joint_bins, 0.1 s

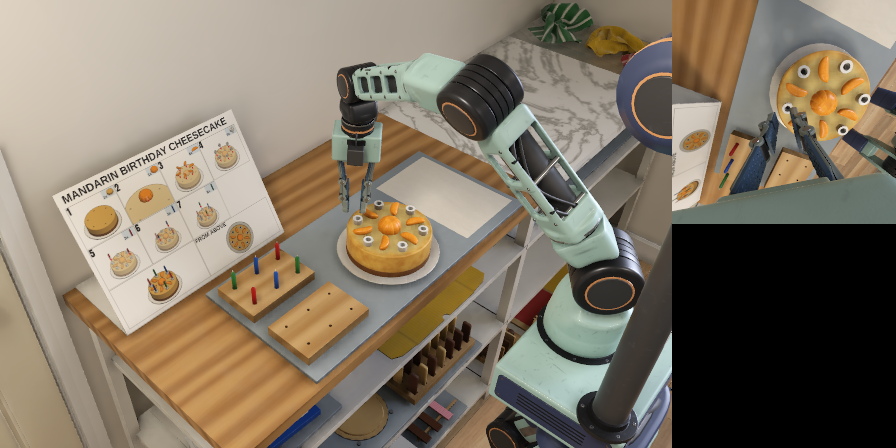R joints -35 37 -49 94 30 62 30, 545 4 136, 1 0 -100, -80 -60 0, 23. Torso joints 381. Base. Camera -165 855 1016, 51 -57 -65, -74 -67 1

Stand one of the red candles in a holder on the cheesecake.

128 129 132 121 126 132 122 40 128 128 128 128
